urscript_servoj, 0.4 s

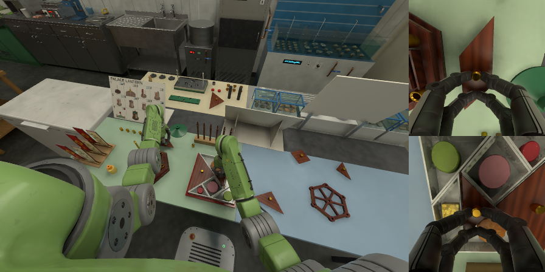R joints -30 -3 36 74 127 138 66, 444 6 919, 0 -2 -100, -2 100 -2, 8, tips 18 -12 145, 18 12 145, -18 5 145, -18 -5 145. L joints 22 23 34 32 146 107 -56, 575 396 891, 0 0 -100, 100 0 0, 9, tips 19 11 146, 18 -14 146, -18 -5 145, -18 5 145. Torso joints 817. Base. Camera 107 20 1656, 59 14 -79, 24 -97 0
servoj([-0.5172, -0.0526, 0.6363, 1.2890, 2.2172, 2.4005, 1.1497]) # right
rq_move(238) # right
set_thumb([0.018, -0.012, 0.145]) # right
set_index([0.018, 0.012, 0.145]) # right
set_middle([-0.018, 0.005, 0.145]) # right
set_ring([-0.018, -0.005, 0.145]) # right
servoj([0.3820, 0.3995, 0.5974, 0.5505, 2.5448, 1.8738, -0.9817]) # left
rq_move(237) # left
set_thumb([0.019, 0.011, 0.146]) # left
set_index([0.018, -0.014, 0.146]) # left
set_middle([-0.018, -0.005, 0.145]) # left
set_ring([-0.018, 0.005, 0.145]) # left
set_torso([0.817])
set_base([0.000, 0.000, 0.0000])

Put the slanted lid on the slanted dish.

servoj([-0.5167, -0.0450, 0.6120, 1.2901, 2.2394, 2.3687, 1.1722]) # right
rq_move(255) # right
set_thumb([0.018, 0.018, 0.127]) # right
set_index([0.016, -0.029, 0.116]) # right
set_middle([-0.018, -0.034, 0.114]) # right
set_ring([-0.018, 0.034, 0.114]) # right
servoj([0.3818, 0.3865, 0.6406, 0.5561, 2.5181, 1.9272, -1.0077]) # left
rq_move(255) # left
set_thumb([0.019, -0.016, 0.131]) # left
set_index([0.018, 0.025, 0.121]) # left
set_middle([-0.018, 0.030, 0.120]) # left
set_ring([-0.018, -0.030, 0.120]) # left
